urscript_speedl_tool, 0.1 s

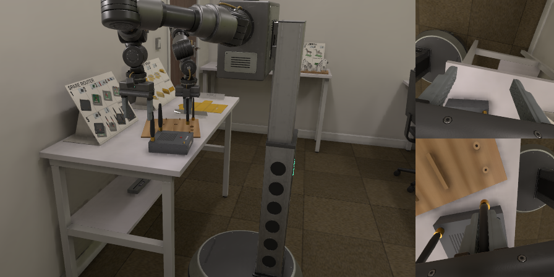R -84 455 1639, 0 100 1, 100 0 -9, 11. L -238 360 1220, 0 100 0, -96 0 28, 80. Base. Camera 596, 1 34 94, 100 -2 0

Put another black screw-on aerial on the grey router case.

speedl(in_tool([-0.134, 0.044, -0.010, 0.00, 0.03, 0.12]), a=5) # right
rq_move(255) # right
speedl(in_tool([0.000, 0.000, 0.000, 0.00, 0.00, 0.00]), a=5) # left
rq_move(70) # left
set_base([0.000, 0.000, 0.00])
